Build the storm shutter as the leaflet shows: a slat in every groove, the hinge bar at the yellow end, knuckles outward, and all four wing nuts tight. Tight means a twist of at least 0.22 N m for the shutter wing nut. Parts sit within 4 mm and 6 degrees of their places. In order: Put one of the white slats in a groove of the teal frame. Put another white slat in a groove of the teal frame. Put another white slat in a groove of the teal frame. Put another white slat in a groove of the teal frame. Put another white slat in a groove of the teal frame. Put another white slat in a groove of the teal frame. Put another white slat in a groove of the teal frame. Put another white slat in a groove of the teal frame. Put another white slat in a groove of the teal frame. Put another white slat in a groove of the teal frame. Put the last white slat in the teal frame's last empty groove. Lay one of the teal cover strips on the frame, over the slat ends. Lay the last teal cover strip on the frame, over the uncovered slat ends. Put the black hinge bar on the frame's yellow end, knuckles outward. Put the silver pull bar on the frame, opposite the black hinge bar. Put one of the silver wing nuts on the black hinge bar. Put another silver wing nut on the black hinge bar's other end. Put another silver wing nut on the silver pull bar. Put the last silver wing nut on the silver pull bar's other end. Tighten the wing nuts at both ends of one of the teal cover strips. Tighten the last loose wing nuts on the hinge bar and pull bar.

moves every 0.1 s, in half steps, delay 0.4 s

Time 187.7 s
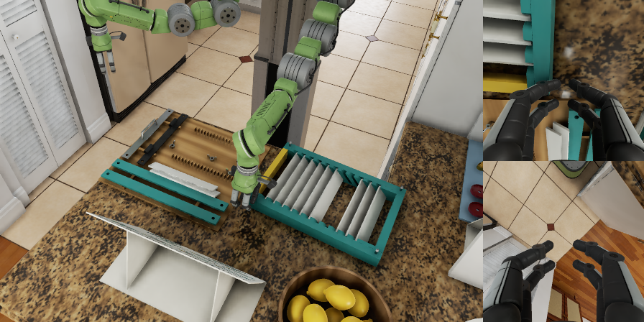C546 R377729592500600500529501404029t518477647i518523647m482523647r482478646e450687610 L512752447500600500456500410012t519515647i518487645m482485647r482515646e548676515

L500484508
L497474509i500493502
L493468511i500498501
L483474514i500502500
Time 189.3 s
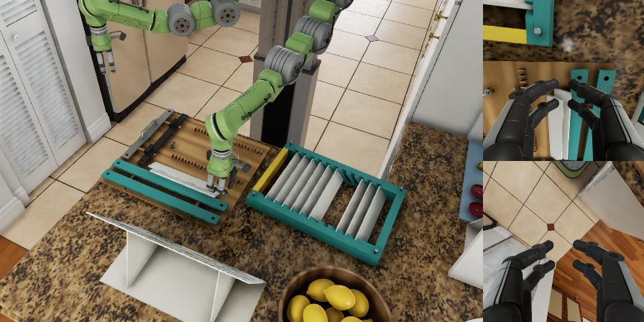C546 R377729592500600500529501404029t518477647i518523647m482523647r482478646e450687610 L493746457501600500456500410014t519515647i518485647m482485647r482515646e539674519

R509498495498502501500t500494500i500506500m500506500r500494500
R520500483498504501500t500491500i500509500m500509500r500491500
R533502466496506501500
R546500452494510502500
R558498431490514503500
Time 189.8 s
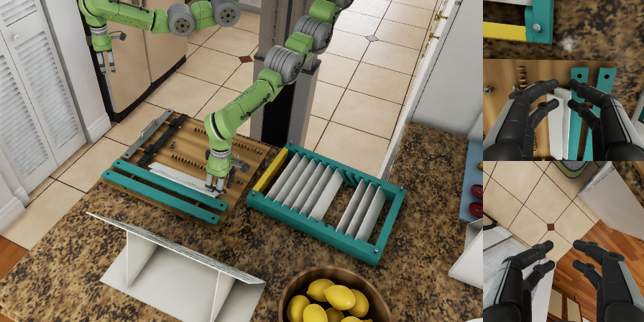C546 R377729592500600500529501404029t518477647i518523647m482523647r482477646e450687610 L493746457500600500456500410014t519515647i518485647m482485647r482515646e539674519

R567498414488518502500
R575500405488518502500
R579502399488520502500
R582504401486520502500
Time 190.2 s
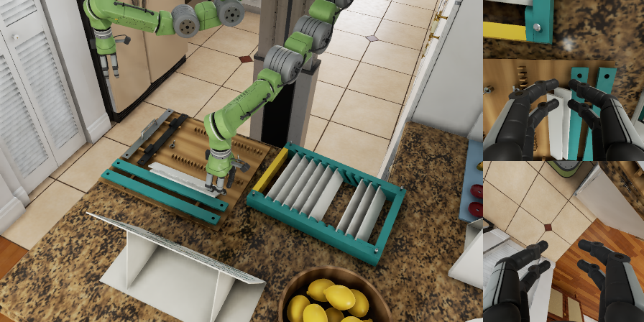C546 R383730585499600498525498403046t518469647i518531647m482531647r482469646e456688609 L493746457500600500456500410014t519515647i518485647m482485647r482515646e539674519

R581504403486520502500e542516493
R578504402486520502500e535516491
R575506399485520500500e527514485 Le499494498
R574504397485520500500
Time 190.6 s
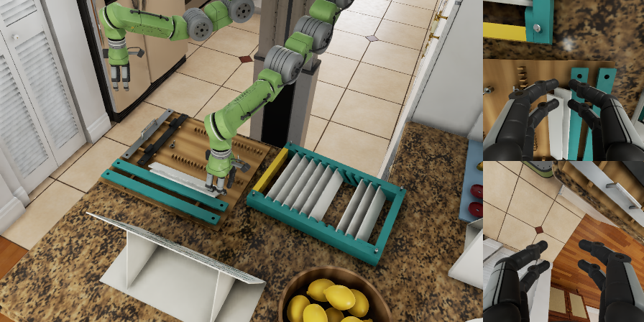C546 R398730564495599490511491401047t518468647i518532647m482532647r482469646e467690606 L493746457500600500456500410014t519515647i518485647m482485647r482515646e539674519

R577500398483520499500
R579498398483520499500
R581500399483518499500
R579502399483518499500
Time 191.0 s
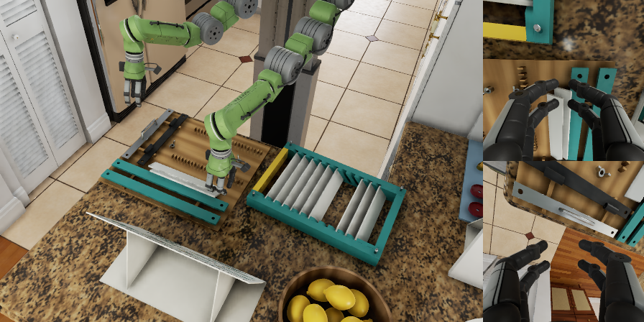C546 R415731543491598482496482402047t518468647i518532647m482532647r482469646e475693604 L493746457500600500456500410014t519515647i518485647m482485647r482515646e539674519

R578504402485520498500
R573502406485518498500
R570500409485518498500
R564502417485516498500
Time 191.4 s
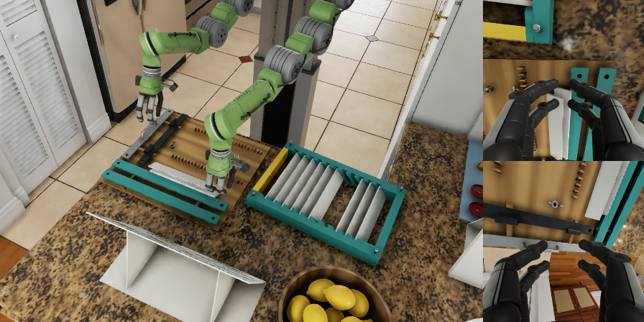C546 R431732520487595473482471406047t518468647i518532647m482532647r482469646e480693600 L493746457500600500456500410014t519515647i518485647m482485647r482515646e539673519

R555504428487514500500
R540518448490510501500
R524538469492506500500
R511552488
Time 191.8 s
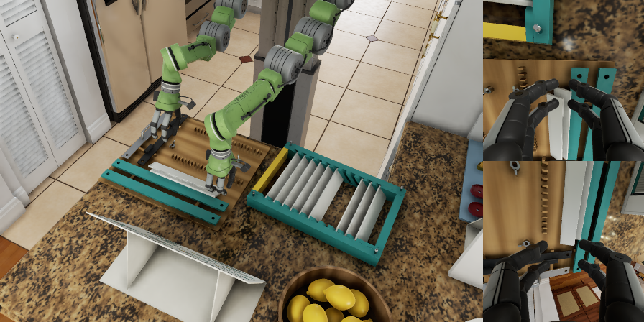C546 R447733499484593466468462413047t518468647i518532647m482532647r482469646e483693592 L493746457500600500456500410014t519515647i518485647m482485647r482515646e539673519

R503554497
R500546500
R499534503
R501520504
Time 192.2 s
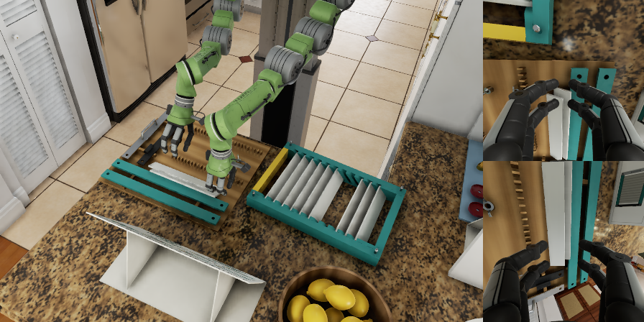C546 R456737487481590461462457419047t518468647i518532647m482532647r482469646e485694586 L493746456500600500456500410014t519515647i518485647m482485647r482515646e539674519

hold
hold
hold
hold
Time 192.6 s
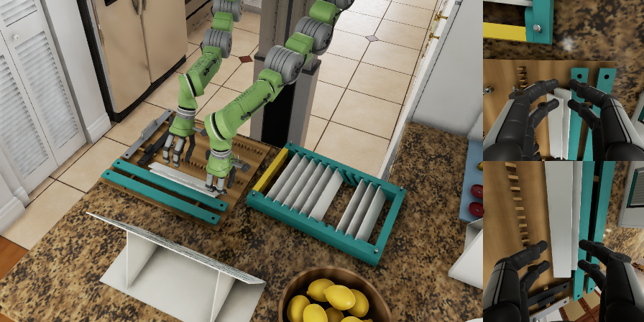C546 R456748486481590460462456419047t518468647i518532647m482532647r482469646e485697587 L493746457500600500456500410014t519515647i518485647m482485647r482515646e539673519

hold
R499500503
hold
R499498503
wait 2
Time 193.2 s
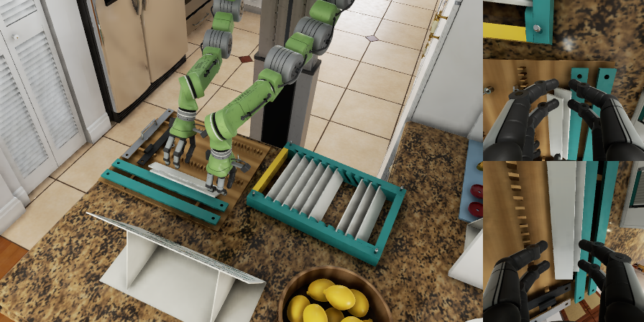C546 R456748486481590460462456419047t518468647i518532647m482532647r482469646e485698587 L493746457500600500456500410014t519515647i518485647m482485647r482515646e539673519

R499510498
R498520494500502500500
R497526490
R498526488499500498500
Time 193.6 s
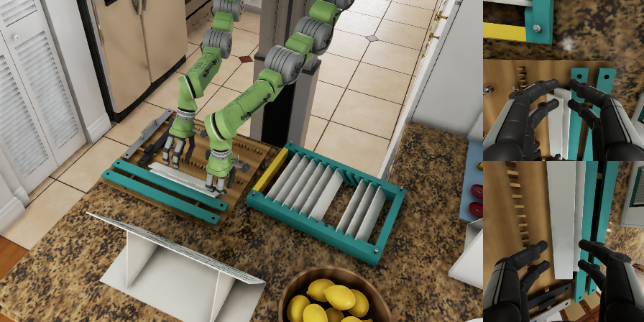C546 R455748486481590460462456419047t518468647i518532647m482532647r482469646e485698587 L493746457500600500456500410014t519515647i518485647m482485647r482515646e539673519

R497524490
R498516492500500500500
R498510494
R499510496
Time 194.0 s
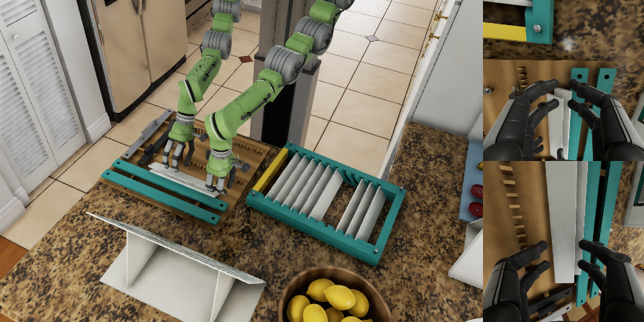C546 R455753485481590461461456419047t518468647i518532647m482532647r482469646e485698584 L493746457500600500456500410014t519515647i518485647m482485647r482515646e539673519

R500510500
Rt500498501
R500508500t500504501i500495500m500495500r500504501
hold
